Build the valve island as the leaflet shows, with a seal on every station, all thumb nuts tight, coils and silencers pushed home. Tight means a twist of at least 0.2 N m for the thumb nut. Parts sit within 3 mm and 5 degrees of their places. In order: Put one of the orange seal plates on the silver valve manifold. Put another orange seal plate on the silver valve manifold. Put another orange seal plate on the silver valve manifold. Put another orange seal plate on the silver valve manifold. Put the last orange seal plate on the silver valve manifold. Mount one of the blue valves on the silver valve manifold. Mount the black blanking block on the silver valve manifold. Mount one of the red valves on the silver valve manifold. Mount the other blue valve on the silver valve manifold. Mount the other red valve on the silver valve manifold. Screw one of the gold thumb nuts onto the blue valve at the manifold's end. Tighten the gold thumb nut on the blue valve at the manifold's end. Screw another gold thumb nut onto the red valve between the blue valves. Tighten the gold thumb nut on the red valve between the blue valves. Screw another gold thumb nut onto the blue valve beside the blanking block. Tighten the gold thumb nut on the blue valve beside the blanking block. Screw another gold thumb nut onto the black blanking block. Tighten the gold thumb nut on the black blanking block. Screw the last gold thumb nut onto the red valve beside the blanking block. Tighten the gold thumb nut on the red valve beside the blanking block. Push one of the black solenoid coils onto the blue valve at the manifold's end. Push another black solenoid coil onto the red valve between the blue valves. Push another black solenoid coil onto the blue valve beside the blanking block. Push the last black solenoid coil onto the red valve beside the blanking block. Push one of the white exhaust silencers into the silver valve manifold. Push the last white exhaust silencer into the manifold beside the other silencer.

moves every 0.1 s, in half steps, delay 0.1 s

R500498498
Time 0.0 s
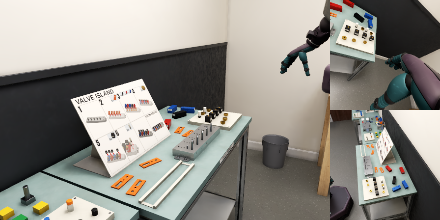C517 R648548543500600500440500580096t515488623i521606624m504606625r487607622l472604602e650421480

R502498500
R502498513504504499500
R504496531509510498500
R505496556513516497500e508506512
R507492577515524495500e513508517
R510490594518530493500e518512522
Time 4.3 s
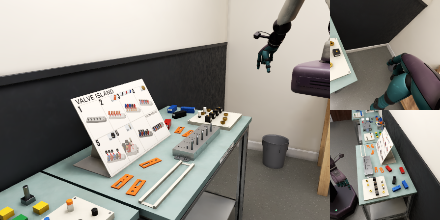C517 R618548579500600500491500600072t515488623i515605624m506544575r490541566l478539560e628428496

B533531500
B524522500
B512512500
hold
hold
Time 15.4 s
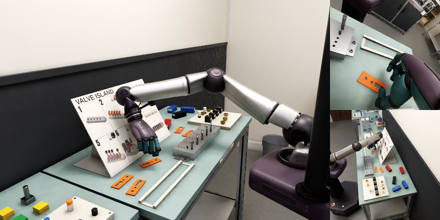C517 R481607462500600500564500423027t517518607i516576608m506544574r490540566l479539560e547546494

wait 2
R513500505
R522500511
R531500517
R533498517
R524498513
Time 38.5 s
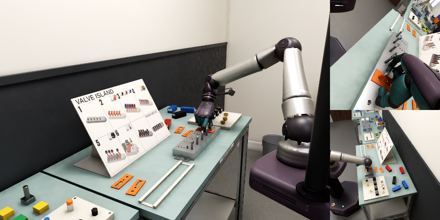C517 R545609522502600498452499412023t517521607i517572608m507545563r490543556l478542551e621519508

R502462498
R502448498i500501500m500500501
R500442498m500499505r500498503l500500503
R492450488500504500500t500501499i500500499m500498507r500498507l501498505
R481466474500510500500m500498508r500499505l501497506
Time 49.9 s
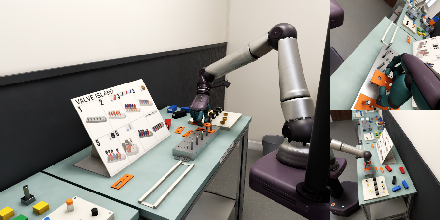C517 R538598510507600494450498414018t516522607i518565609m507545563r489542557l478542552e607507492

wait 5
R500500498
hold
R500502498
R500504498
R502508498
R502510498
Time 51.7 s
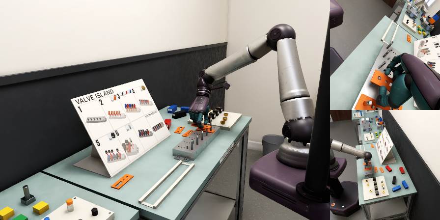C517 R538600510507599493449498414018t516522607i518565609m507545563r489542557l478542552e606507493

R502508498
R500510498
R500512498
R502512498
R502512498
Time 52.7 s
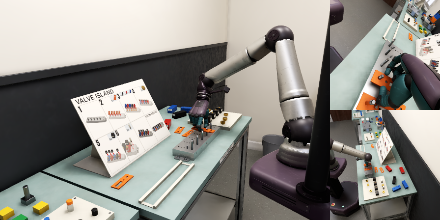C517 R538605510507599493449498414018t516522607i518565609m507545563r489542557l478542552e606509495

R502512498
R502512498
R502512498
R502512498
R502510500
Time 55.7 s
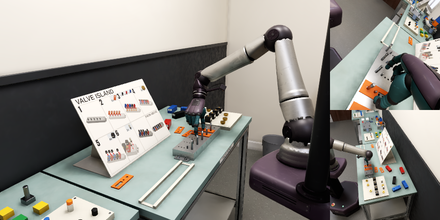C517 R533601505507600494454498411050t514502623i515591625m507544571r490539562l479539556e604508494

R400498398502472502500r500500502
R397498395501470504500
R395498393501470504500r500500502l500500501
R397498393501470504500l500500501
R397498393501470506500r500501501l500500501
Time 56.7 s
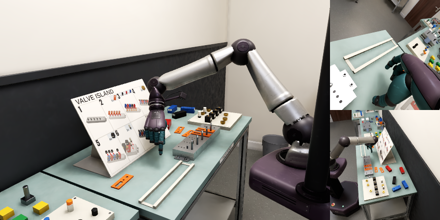C517 R491601465505600498493498400050t516502624i515591625m507543574r490540566l479539560e572519494

R399498394501472506500
R399500396501472506500
R400502398501472506500
R407512404501472504500
R419524416501476504500
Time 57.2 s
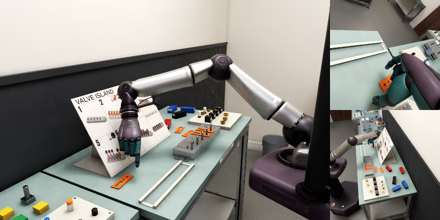C517 R470601444502600499513499401050t516502624i515591625m507543574r490540566l479539560e550532484

R443528437501482504500
R465526460
R484516480
hold
hold
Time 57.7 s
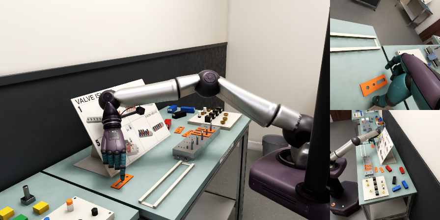C517 R460606434500600500523500403050t516502624i515591625m507543574r490540566l479539560e537544473

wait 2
R504500501500498500500
R505504503
R505514503
R506524501500498500500
R504532501
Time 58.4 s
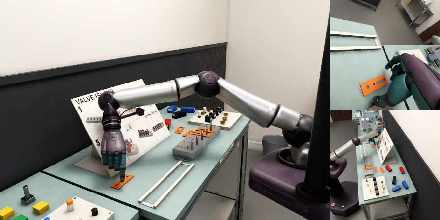C517 R460607434500600500524500403050t516502624i515591625m507543574r490540566l479539560e536545473

R504534499
R502528500
R502518500
R502508500500504500500
R504502501500510500500
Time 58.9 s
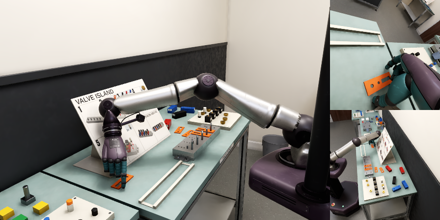C517 R460613434500600500524500403050t516502624i515591625m507543574r490540566l479539560e535547474

R504500499500524500500
R504498499500538502500
R507498497500550502500
R509498496500558500500
R511498496500562500500
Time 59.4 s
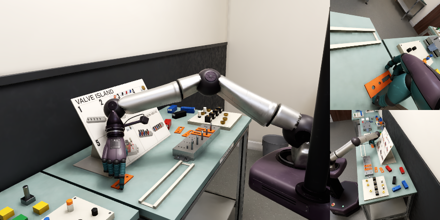C517 R460614434500600500507500400050t516502624i515591625m507543574r490540566l479539560e539542477

R511498494500566500500
R512498492500566500500
R512498490500566500500e546434487
R513498488500566502500
R511498488500564502500
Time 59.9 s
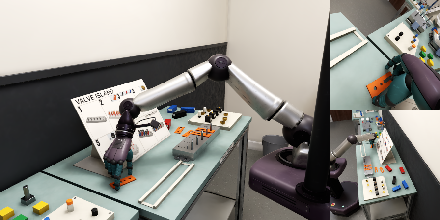C517 R462614433501600500460500408050t515502624i515591625m507543574r490540566l479539560e550527478

R508498489500562502500
R508498489500556500500t500501500
R506498491500542500500
R505498495500528500500
R503498496
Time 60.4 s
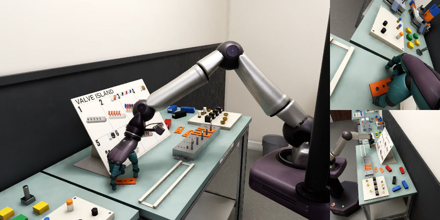C517 R463614431501600500430500428050t515502624i515591625m507543574r490540566l479539560e555519472

hold
hold
hold
R504492499
R504484499t500499500
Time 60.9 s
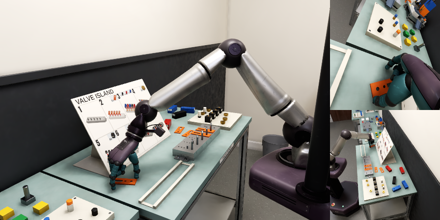C517 R463614430501600500426500433050t515503624i515591625m507543574r490540566l479539560e556518470

R504474501500498502500
R502468500500492502500t500501499i499496497
R504474501500476500500t501508493i500487483
R506484501500456500500t501513484i501488483
R508494502500430500500t501511484i502492487
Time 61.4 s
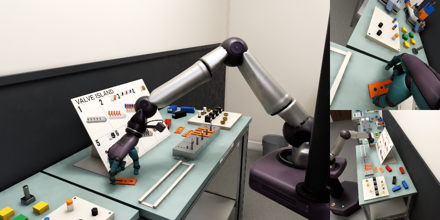C517 R463609430500600500429500430044t515505623i515584621m507543574r490540566l479539560e557517471

R508496502500412500500t500503491i501498496
R510498502500398500500t499500497i500500499
R510498502498394500500t500503499i500498499l500501499
R512498502498400500500t500503498i500499500l500501500
R510498502498412500500t500503500i500496500
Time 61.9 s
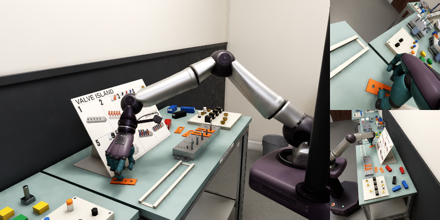C517 R465609430500600500486500401028t516516608i516576607m507543574r490540566l479539559e546533478

R510498502500436500500t500506499i501493499m500500497r500500497l500500498
R506498501500460500500t500500499i500501500m500500501r500500501l501500500
R504498501500480500500r500500501
R504500499l500500501
hold
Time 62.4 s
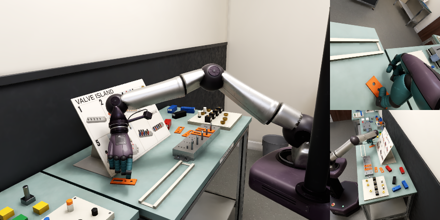C517 R466609431500600499522499402026t516518606i516575607m507543574r490540566l479539559e540540476

hold
hold
hold
R500500502500508500500
R499502506500518500500
R494506511500540500500
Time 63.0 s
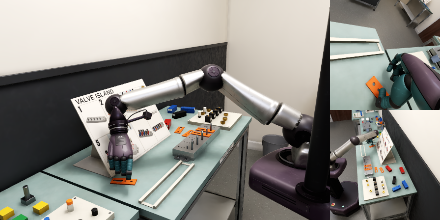C517 R465609431500600499519499402027t516518606i516576607m507543575r490540566l478539559e541539477

R491510514500556500500
R491512516500556500500
R493510513500544500500
R496504507500528500500
hold
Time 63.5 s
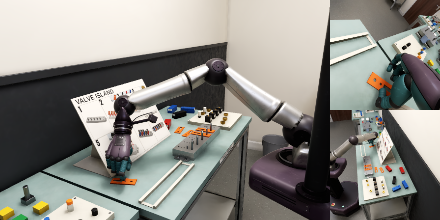C517 R464611433501600499489500401027t516518606i516576607m507543575r490540566l478539559e545535480

hold
hold
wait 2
R504502501
R504506501502498502500
R504516501
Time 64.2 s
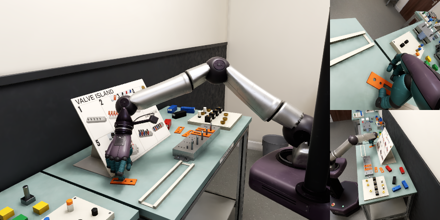C517 R464612433501600499485500401027t516518606i516576607m507543575r490540566l478539559e546534480

R502524500
R502532498
R502534498
R502528498
R502518500
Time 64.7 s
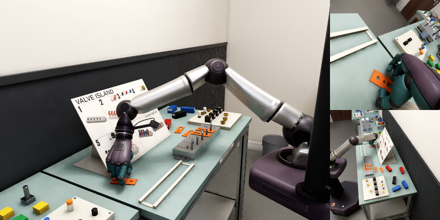C517 R464616434500600500486500401027t516518606i516576607m507543575r490540566l478539559e545535481

R502508500
hold
Rt501504500i501496501
hold
Rt501504500i500496501
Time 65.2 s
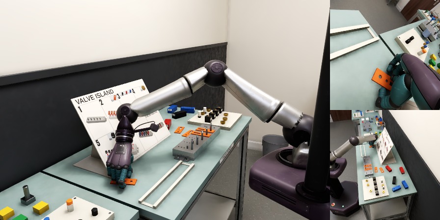C517 R463619434500600500486500401024t516519606i517574607m507543575r490540566l478539559e544536481

Rt500503500i500495500
Ri500495500
Ri500495500
Rt500496500i501496501
Rt500497500i500500501
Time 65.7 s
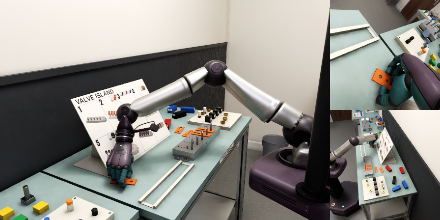C517 R463619434500600500486500401017t517523606i517567607m507543575r490540566l478539559e544537481

Rt500502500i500499500m500500499r500500499
Rt500506499i500497499m500500497r500500497l501500498
Rt500506499
Rm500500497r500500497l501500497
Ri501496499m500500497r500500497
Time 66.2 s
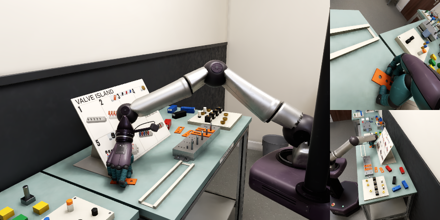C517 R464619434500600500486500401016t517524607i517567607m507543572r490540563l479539557e544537481

Rt501505498i501495498m500500497r500500497l500500498
Ri501494498m500500497r500500497l500500498
hold
Rt500506498i501492497m500500497r500501498l500501498
hold
Rm500500497r500501498l500501498
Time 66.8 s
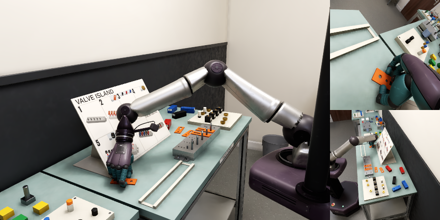C517 R463619434500600500486500401016t517524607i518567607m507544567r491540559l479540554e544537481

hold
hold
R503496496t500508497i501491496m500501498r499501499l500501499
R503488496i501490496r499501499
R504468499i502490496l500501499
R506446501m500501499r500501499
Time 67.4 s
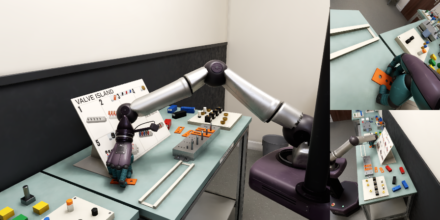C517 R464618434500600500486500401016t517524607i517567607m507544563r490541557l478541552e544536481

R516424513500502500500
R529410526500506500500e545446501
R553406550500508500500e569430514
R574414570500512500500
R593434586500514498500
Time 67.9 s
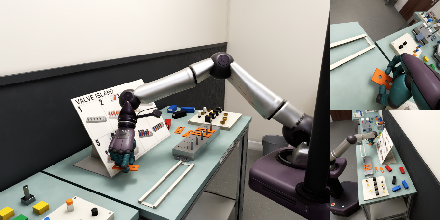C517 R468603438500600500483500401017t517524607i518567608m507545562r490542556l478542551e555525482

R601456596498516498500
R604476599498516498500
R606490601498516498500
R608496602500516498500
R608500602500516498500
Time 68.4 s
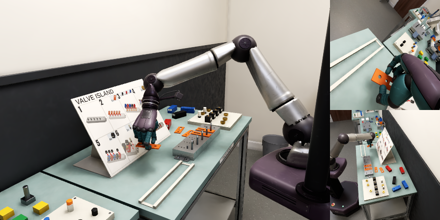C517 R486596455500600500474500404017t517525607i518567608m507545562r490542556l478542551e572515488

R608500602500516498500
R606500601500516498500
R606498601500516498500
R606498601500516498500
R608500602500516498500
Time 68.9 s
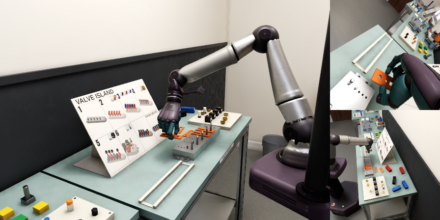C517 R506596476501600500463500407017t517524607i518567608m507545562r490542556l478542551e592507489

R606500599498516498500
R599500594500516498500
R588498581500514498500e542488484
R565500560e527492487
R543500539500506500500
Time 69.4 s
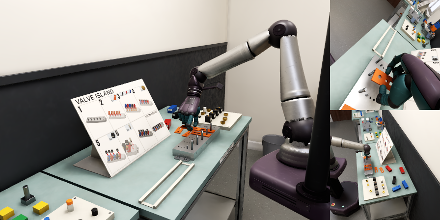C517 R528596496502600499452500412017t517524607i518567608m507545562r490542556l478542551e606503486

R522504521
R511508508
R506510501500500498500
R502510498
hold
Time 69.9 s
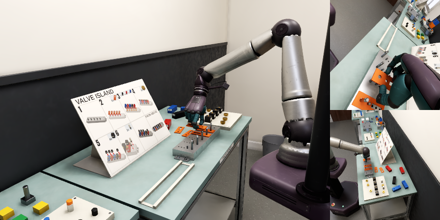C517 R532597500502600499451500413017t517524607i518567608m507545562r490542556l478542551e607504486

hold
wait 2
R502502500
R500502498500502500500
R500504498
R500504498502504500500
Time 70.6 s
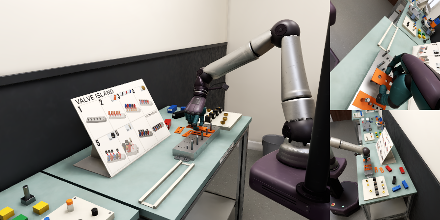C517 R532598500502600499451501413017t517524607i518567608m507545562r490542556l478542551e607504486

R502506498
R502506498
R502508498
R502510498
R502510500
